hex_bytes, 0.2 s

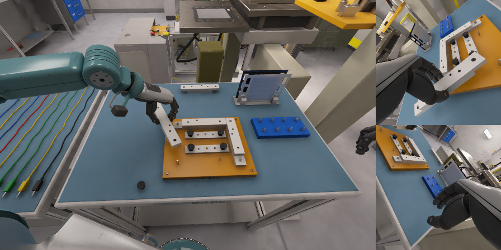R 417 309 168, -2 100 3, -46 -4 89, 29, tips 15 25 124, 23 68 125, 6 69 125. L -75 363 332, 0 100 1, -89 0 -46, 25, tips 15 -26 124, 24 -65 125, 7 -66 125. Base. Head 18 50. Camera 446, 0 76 64, 100 0 0

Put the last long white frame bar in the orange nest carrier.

800800800800800800B1E8008008008008008008008008009F37597B58107FF522E5E800800800800800800800800800800800800800800
